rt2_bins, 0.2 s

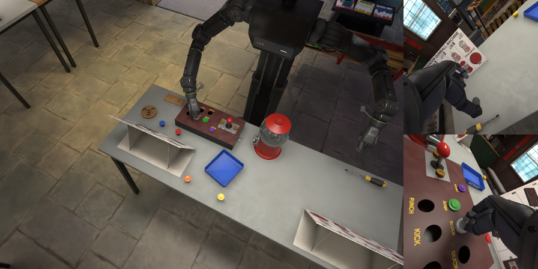R 382 -277 892, 3 2 -100, 70 71 4, 3, tips 13 29 105, 21 44 106, 6 46 106, -8 34 55, -18 33 50. L 295 532 1071, 0 0 -100, -100 0 0, 33, tips 13 -8 92, 13 -70 93, 5 -37 62, -8 -34 55, -18 -33 50. Base. Camera 1159 176 2090, -47 -25 -84, -47 88 0

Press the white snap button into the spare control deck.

0 128 128 127 128 128 128 255 128 130 128 128 128 128 128 127 128 128 128 128 128 128 128 128 128 128 128 128 128 150 128 128 128 128 128 128 128 128 128 128 128 128 128 128 128 128 128 128
